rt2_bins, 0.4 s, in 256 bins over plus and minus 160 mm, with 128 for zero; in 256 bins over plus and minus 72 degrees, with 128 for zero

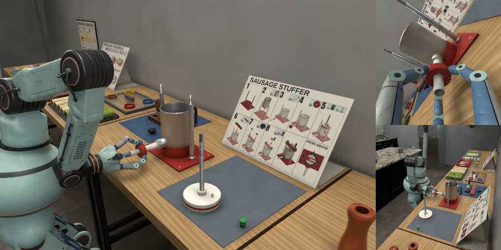R 263 -233 64, 100 0 -6, -6 0 -100, 44, tips 0 -30 146, 27 15 146, -25 15 146. Base. Camera -178 -1087 566, 56 73 -40, 78 -62 -3

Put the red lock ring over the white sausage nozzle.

0 136 128 128 128 128 128 202 128 128 128 128 128 128 128 128 128 128 128 128
